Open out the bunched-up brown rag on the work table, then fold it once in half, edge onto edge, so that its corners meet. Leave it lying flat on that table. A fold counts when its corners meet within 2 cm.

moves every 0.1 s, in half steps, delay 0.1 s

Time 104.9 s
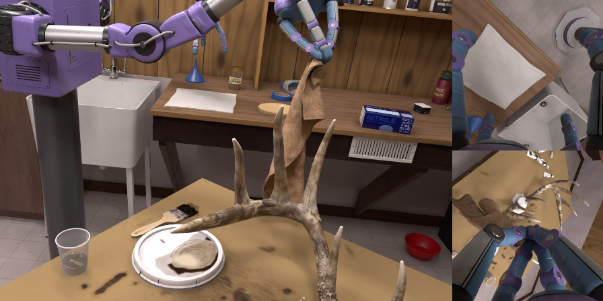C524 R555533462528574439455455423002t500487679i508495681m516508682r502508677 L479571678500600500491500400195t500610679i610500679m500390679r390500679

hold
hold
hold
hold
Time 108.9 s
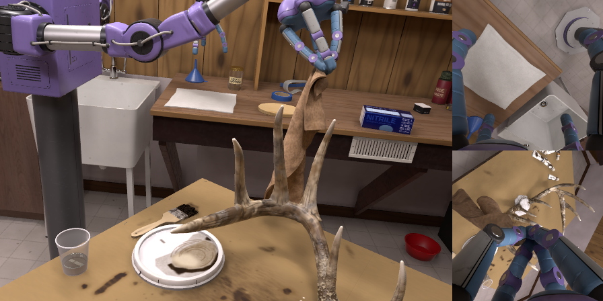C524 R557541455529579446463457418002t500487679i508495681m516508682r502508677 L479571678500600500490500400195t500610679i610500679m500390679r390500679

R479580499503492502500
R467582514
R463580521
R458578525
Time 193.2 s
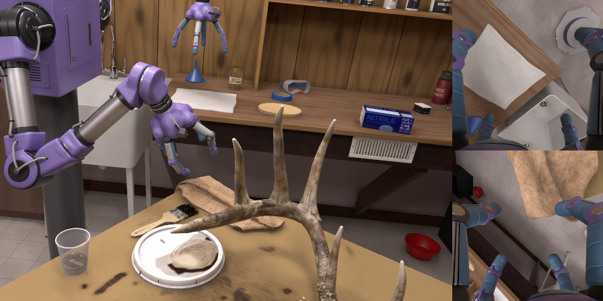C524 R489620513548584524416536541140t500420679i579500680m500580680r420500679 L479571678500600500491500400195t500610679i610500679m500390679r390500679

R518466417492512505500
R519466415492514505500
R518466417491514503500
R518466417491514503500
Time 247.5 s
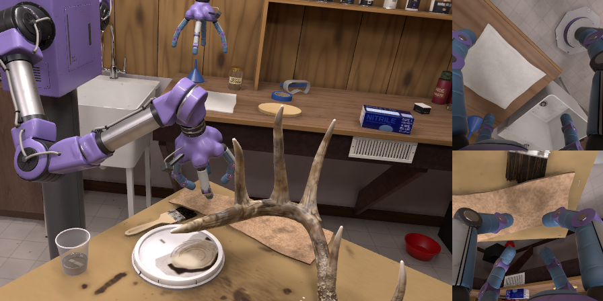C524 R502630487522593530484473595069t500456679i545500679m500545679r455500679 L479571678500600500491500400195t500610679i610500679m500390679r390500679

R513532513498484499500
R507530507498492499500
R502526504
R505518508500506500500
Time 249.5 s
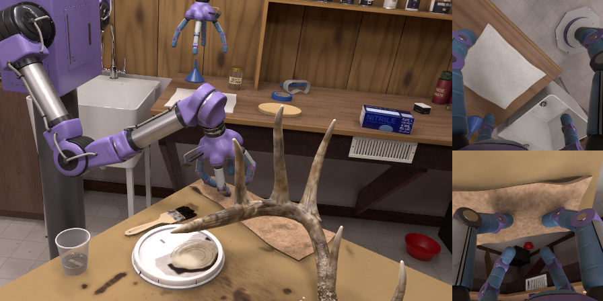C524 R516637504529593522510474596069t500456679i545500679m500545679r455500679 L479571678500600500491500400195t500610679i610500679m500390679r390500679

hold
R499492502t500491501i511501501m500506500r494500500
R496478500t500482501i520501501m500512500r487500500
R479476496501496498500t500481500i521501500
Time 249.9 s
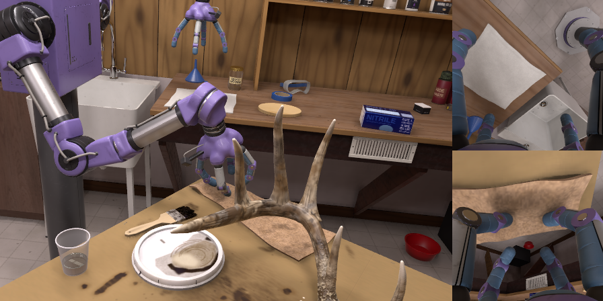C524 R516635504530593522510474596082t500448679i553500680m500549679r451500679 L480571678500600500491500400195t500610679i610500679m500390679r390500679

R462482489501494498500t500489500i510500500m500508500
R450490485500494500500t500500499i499500499
R448496485502494501500t500505500i494499499
R453500488502492501500t500505500
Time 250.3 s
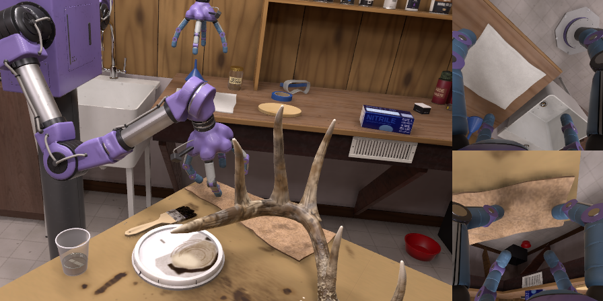C524 R507632501529593523506474596098t500440679i561500679m500557679r443500679 L480571678500600500490500400195t500610679i610500679m500390679r390500679

R464500489t500503500i497500500
R480498494i498500500
R494500498
hold
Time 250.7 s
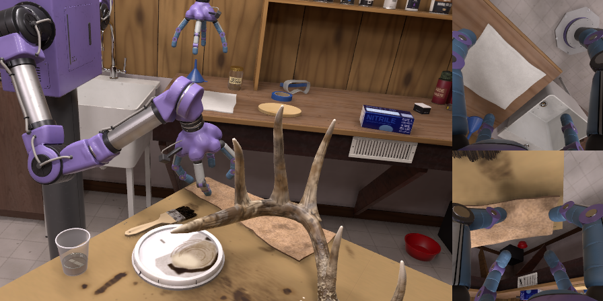C524 R502632500529593524504473596095t500442679i558500679m500557679r443500679 L479571678500600500491500400195t500610679i610500679m500390679r390500679

hold
R502506501500494500500
R502514501500490500500
R503520502500490500500
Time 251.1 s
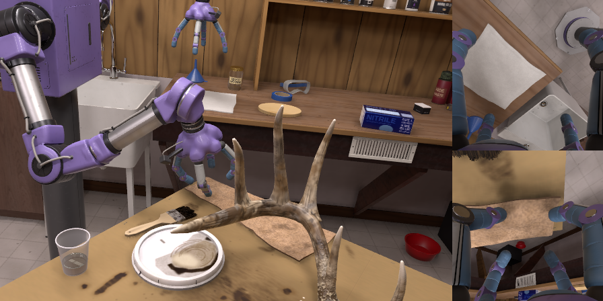C524 R502633500528593526500473596095t500442679i557500679m500557679r443500679 L479571678500600500491500400195t500610679i610500679m500390679r390500679

R503520502500492500500
R502518501500492500500
R502516501500492500500
hold
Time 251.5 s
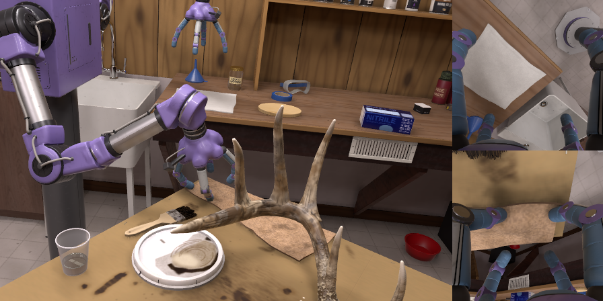C524 R502637500526593527494474596094t500444678i557501678m500557679r443500679 L479571678500600500490500400195t500610679i610500679m500390679r390500679

R502508501500498500500
hold
Rt500498501i501498501
R498508499
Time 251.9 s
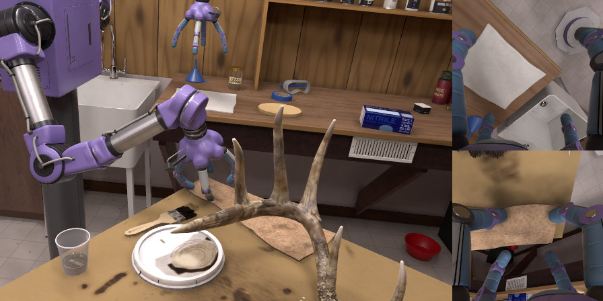C524 R502637500526593526493474596093t500444678i556501678m500557679r443500679 L479571678500600500491500400195t500610679i610500679m500390679r390500679

R492508490503494499500
R483508479503490499500t500497501
R475508472502488501500i503497501
R474508471502488501500t500495501i504497501
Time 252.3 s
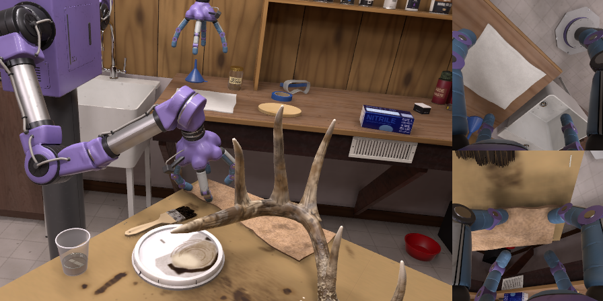C524 R499637497524593528487474596092t500445678i555501678m500557679r443500679 L479571678500600500491500400195t500610679i610500679m500390679r390500679

R475508472502488501500t500494501i505497501
R477508473500490500500
R485508483t500493501i506497501
R493508493502498501500
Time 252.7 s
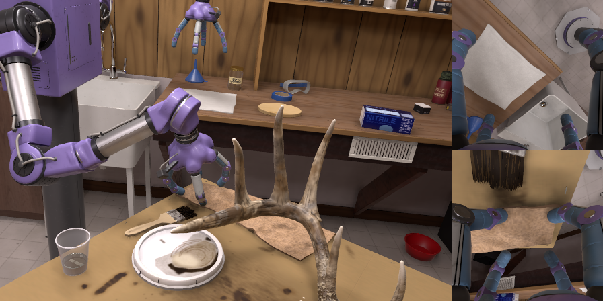C524 R495637493522593530481474595094t500444678i555500679m500557679r443500679 L479571678500600500491500400195t500610679i610500679m500390679r390500679

Ri507497501
hold
Rt500501501i498499501m500495500r505500500
R498510496t500503501i496500501
Rt500504500i496500500r505500500
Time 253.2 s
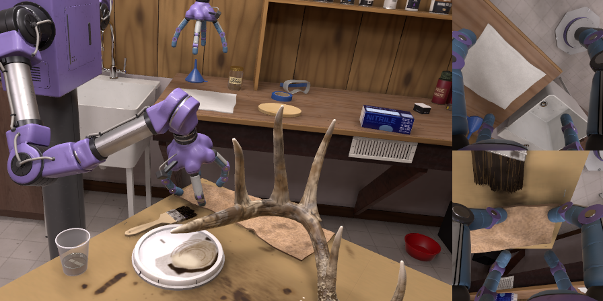C524 R495637493522593530480474595091t500444679i555500679m500555679r444500679 L479571678500600500490500400195t500610679i610500679m500390679r390500679

R497510498t500505500i495499500m500495500r505500500
R497510498t500504500i495499500m500495500r505500500
R497510498t500504500r505500500
R497508498t500503501i496499501m500495500r505500500
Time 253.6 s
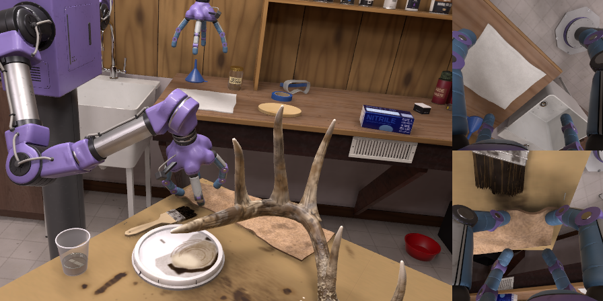C524 R495637492522593530480475595078t500451678i548501678m500549679r450500679 L479571678500600500491500400195t500610679i610500679m500390679r390500679

R497508498t500503501i496499501m500495500r505500500
R497508498t500503501i496499501r505500500
R497508498t500503500i496499500m500495500r505500500
R497508498t500503501i495499500m500495500r505500500
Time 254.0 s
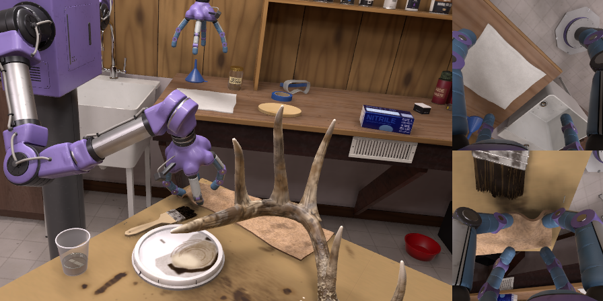C524 R494638491522593530480474595068t500457678i542501679m500544679r456500679 L479571678500600500491500400195t500610679i610500679m500390679r390500679

R497508498t500503501i496499500r505500500
R497508498t500503501i496499500m500495500r505500500
R497508498t500503501i496499501m500495500r505500500
R497508498t500503501r505500500
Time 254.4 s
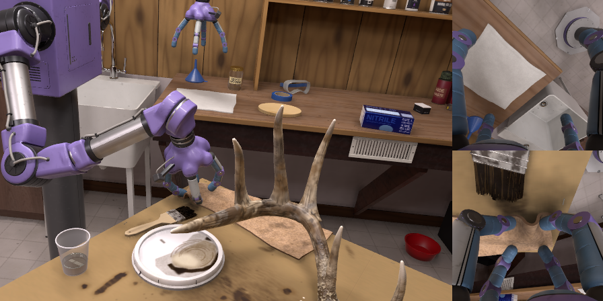C524 R494638490522593530480474595057t500463678i537501678m500539679r462500679 L479571678500600500491500400195t500610679i610500679m500390679r390500679

R497508498t500503501i496499501m500495500r505500500
R497508498t500503501i496499500m500495500r505500500
R497508498t500503501i496499500m500495500r505500500
R497508498t500503501i496499500m500495500r505500500
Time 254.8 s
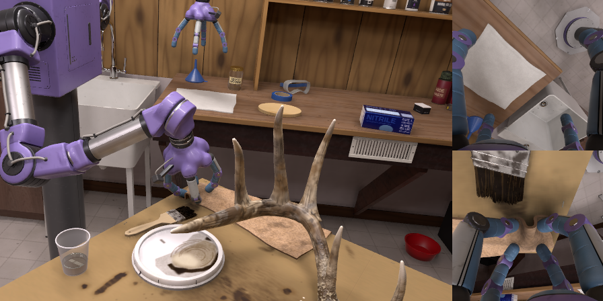C524 R493639490522593530480474595045t500469678i531501678m500534679r467500679 L479571678500600500491500400195t500610679i610500679m500390679r390500679

R497508498t500503501i496499501m500495500r505500500
R497508498t500503501i496499501m500495500r505500500
R497508498t500503501i496499501m500495500r505500500
R498508496t500503501i496499500m500495500r506500500
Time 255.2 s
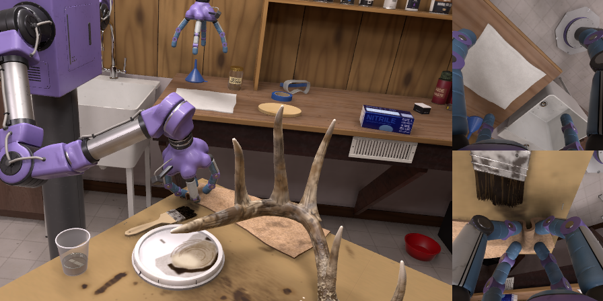C524 R493639489522593530480474595034t500475678i525501679m500528679r473500679 L479571678500600500491500400195t500610679i610500679m500390679r390500679

R498508496t500503501i496499501m500495500r506500500
R497508498t500503501i496499501m500494500r506500500
R497508498t500503501i496499501m500494500r506500500
R497508498t500503500i496499500m500494499r506500499
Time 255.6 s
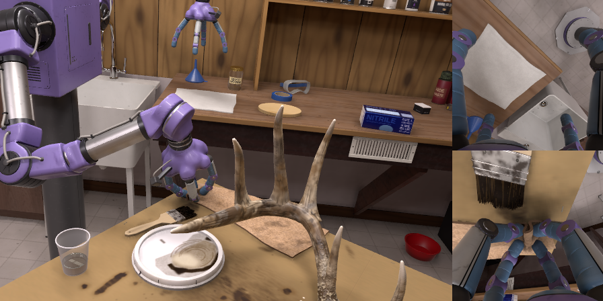C524 R492639489522593530480474595022t500481678i519501679m500523679r479500680 L479571678500600500491500400195t500610679i610500679m500390679r390500679

R497508498t500503501i495499500m500494499r507500499
R497508498t500503501i495498500m500493499r507500499
R496508495t500503501r507500499
R496510495t500504500i500498500m500493499r508500499
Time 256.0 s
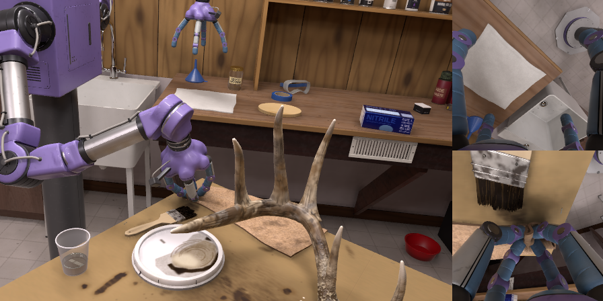C524 R492639488522593530480474594014t500485679i516502679m500519680r483500680 L479571678500600500491500400195t500610679i610500679m500390679r390500679

Rt500505500m500492498r509500498
R496512495t500505497i491497495m500489494r511500494
Rt500515491i475497486m500474484r526499483
R495512497t500524483i462496474m499461472r539499471
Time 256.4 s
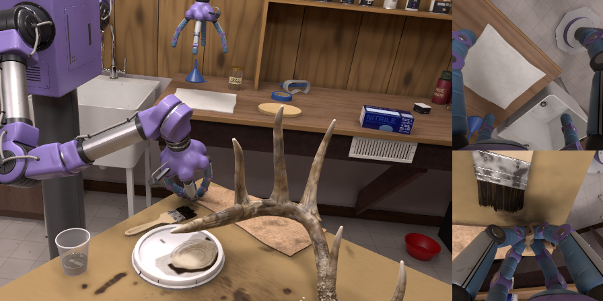C524 R491640488522593531480474594010t500488679i516504679m501518681r485501681 L479571678500600500491500400195t500610679i610500679m500390679r390500679

R495512497t500527482i459496471m499458469r541499468
Rt500526482
hold
hold
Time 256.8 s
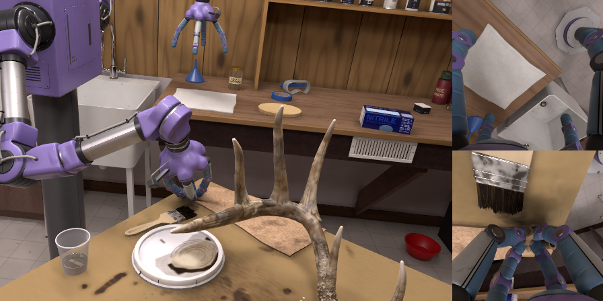C524 R491640487522593531480473594008t500489678i514503678m500516680r487501680 L479571678500600500491500400195t500610679i610500679m500390679r390500679

R498496496
R499482497
R501472498
R501466498
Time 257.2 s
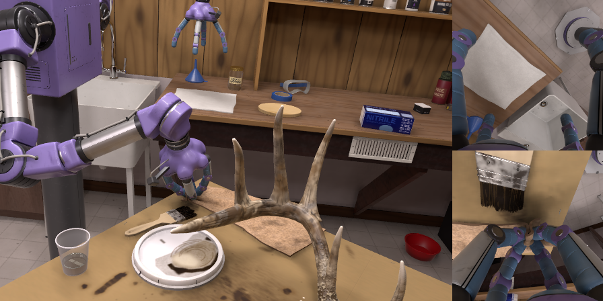C524 R491637487522593531481474594007t500489678i514503679m500516680r487500680 L480571678500600500490500400195t500610679i610500679m500390679r390500679

R502464497
R501468498r540500469
R500482500
R502494501
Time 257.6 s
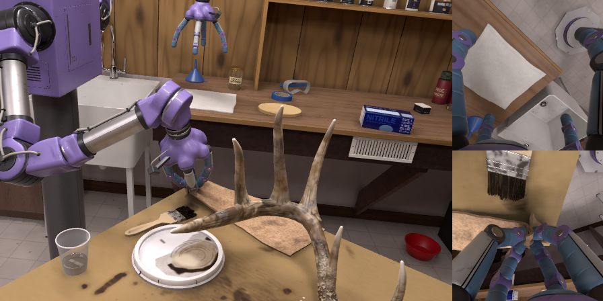C524 R491630487522593530481474595007t500489678i514503679m500516680r487500680 L479571678500600500491500400195t500610679i610500679m500390679r390500679

hold
R500500500
hold
hold
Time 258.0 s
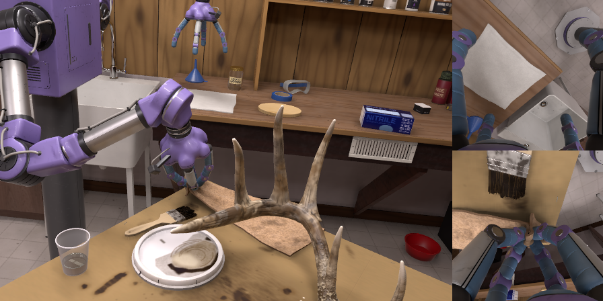C524 R491630487522593530481474594007t500489678i514503679m500516680r487500680 L479571678500600500491500400195t500610679i610500679m500390679r390500679

hold
R502496501
R506484502497502493500
R511470502492502487500
R512460503489504484500
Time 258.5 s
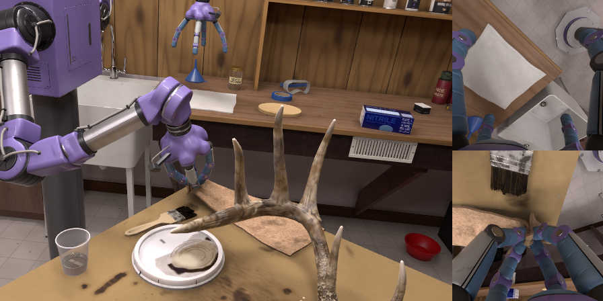C524 R493627487526593528480477595007t500488678i514503679m500516680r487500680 L479571678500600500491500400195t500610679i610500679m500390679r390500679

R516454505488504482500
R517452504488504482500i461497471
R518452502488504482500
R522452500485504483500
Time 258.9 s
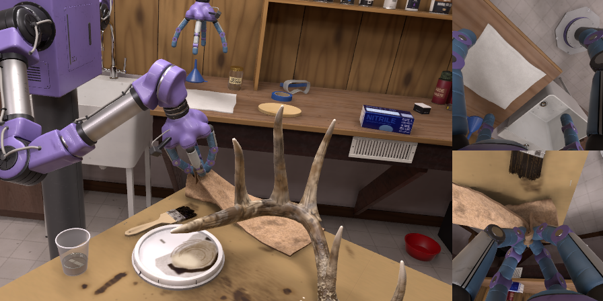C524 R496617487538591518481488597007t500488678i514503679m500516680r487500680 L479571678500600500491500400195t500610679i610500679m500390679r390500679

R527452499484504485500
R530454498483506486500
R529456495482506488500
R532456495479506489500
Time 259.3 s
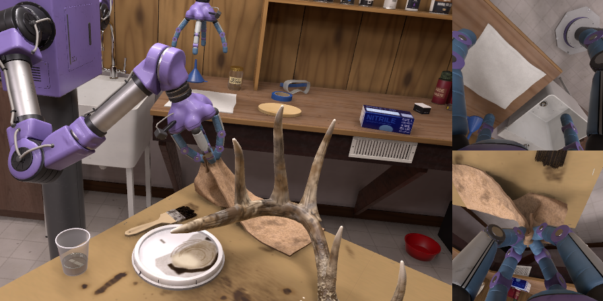C524 R503607486548588506484503599007t500488678i514503678m500515680r487500680 L479571678500600500491500400195t500610679i610500679m500390679r390500679

R533456493479506489500
R533456493479506489500
R533458493480506490500
R529464495482504491500
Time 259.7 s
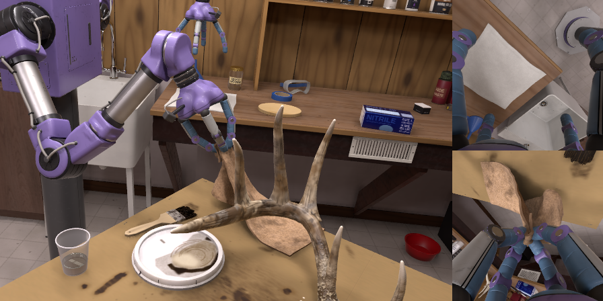C524 R510597484554584491488518598007t500488678i514503678m500515680r487500680 L479571678500600500491500400195t500610679i610500679m500390679r390500679

R521472497485504493500
R511484498
R503494499497502498500
hold
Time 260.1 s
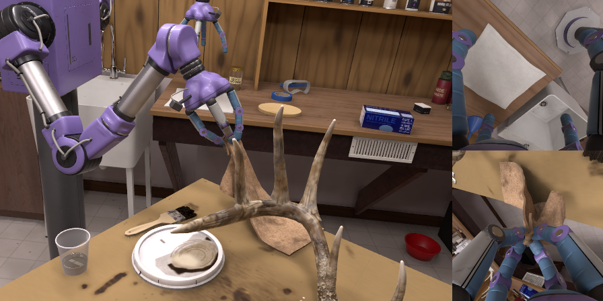C524 R513593483556581485491524597007t500488678i514503678m500515680r487500680 L480571678500600500491500400195t500610679i610500679m500390679r390500679

R500500500
hold
hold
hold
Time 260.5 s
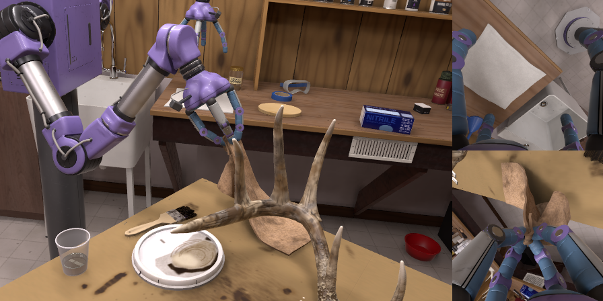C524 R513594483557581485491525596007t500488678i514503678m500515680r487500680 L479571678500600500491500400195t500610679i610500679m500390679r390500679

hold
hold
hold
hold
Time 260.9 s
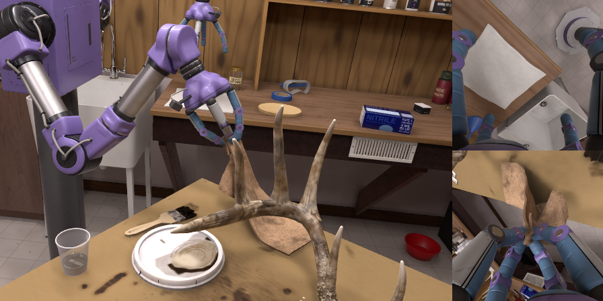C524 R513594483557581485491525596007t500488678i514503678m500515680r487500680 L479571678500600500491500400195t500610679i610500679m500390679r390500679

hold
hold
hold
hold
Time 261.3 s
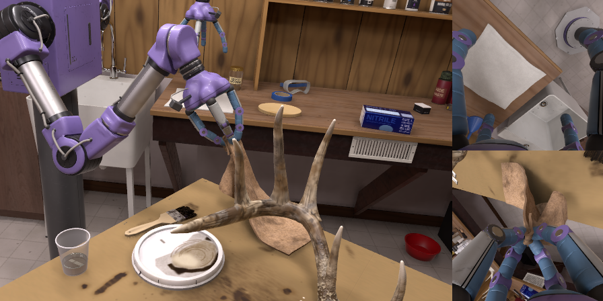C524 R513594483557581485491525596007t500488678i514503678m500515680r487500680 L479571678500600500491500400195t500610679i610500679m500390679r390500679

hold
hold
hold
hold
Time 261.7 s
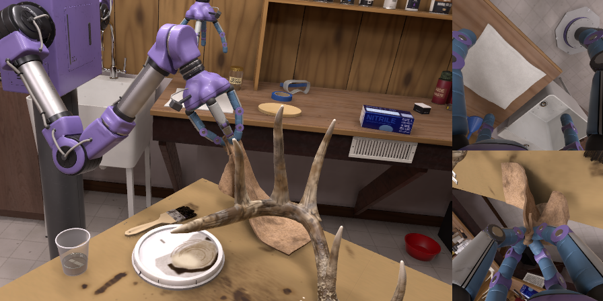C524 R513594483557581485491525596007t500488678i514503678m500515680r487500680 L479571678500600500491500400195t500610679i610500679m500390679r390500679

R493514503506498502500
R488528504512496503500
R485538505516496505500
R485538505517496506500
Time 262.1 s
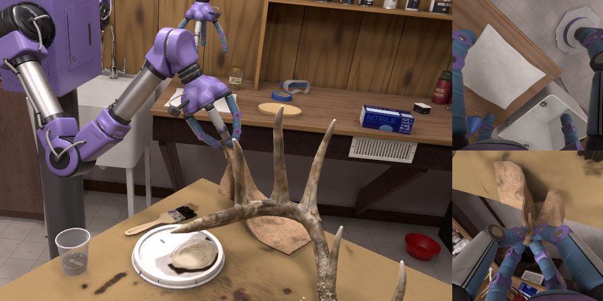C524 R511599484555583492489518598007t500488678i514503678m500515680r487500680 L479571677500600500491500400195t500610679i610500679m500390679r390500679

R482540502517494506500
R478538500519494508500
R474538500518494509500
R472536496518494509500
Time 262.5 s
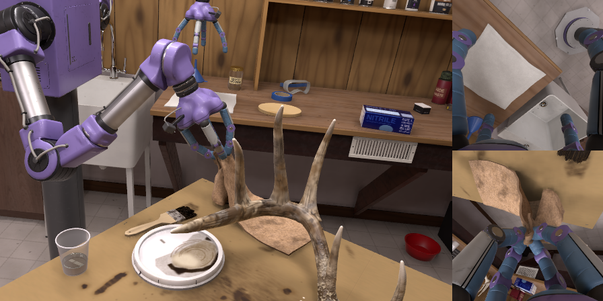C524 R507607485550586504484504599007t500488678i514503679m500515680r487500680 L480571678500600500491500400195t500610679i610500679m500390679r390500679

R468536491517496511500
R463536488517496511500
R463534488516494513500
R461534487514494511500
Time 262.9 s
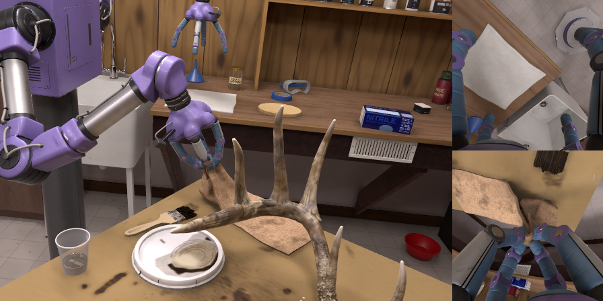C524 R499615483543589516481492598007t500489678i514503679m500515680r487500680 L479571678500600500491500400195t500610679i610500679m500390679r390500679

R464534486514496511500
R466534483513496513500
R469534482511496512500
R470534480508496513500
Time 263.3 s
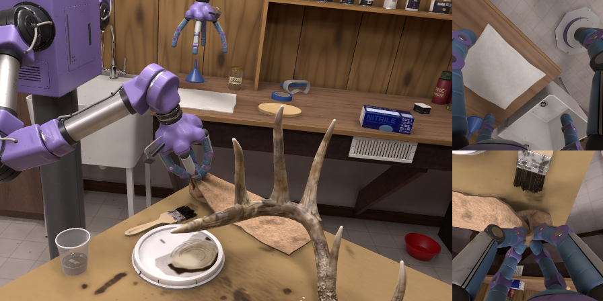C524 R491622480535591525480482596007t500489678i514503679m500515680r487500680 L480571678500600500491500400195t500610679i610500679m500390679r390500679

R473532480508498513500
R474532481507498512500
R477530480505498510500
R478526483505496510500m500460469
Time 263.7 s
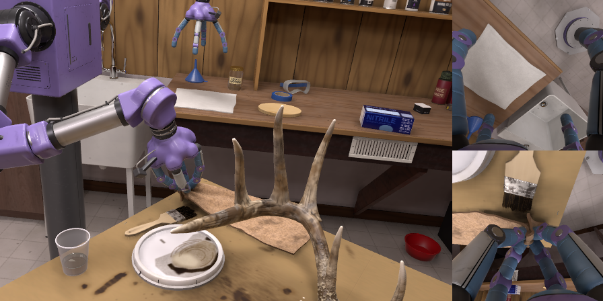C524 R485629476527592529480476595007t500489678i514503679m500516680r487500680 L479571678500600500491500400195t500610679i610500679m500390679r390500679

R488514490
hold
hold
R500500500
hold
